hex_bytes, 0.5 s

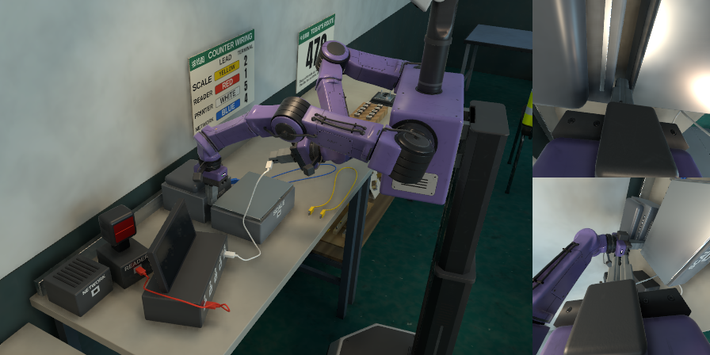R 31 736 1325, -88 34 33, 42 88 21, 3. L -162 906 1352, 0 100 0, 87 0 -49, 0. Base. Camera 992, 1 52 85, 100 -1 0

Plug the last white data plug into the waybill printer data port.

800800800800800800FFF8078848348058147F6FFF800800800
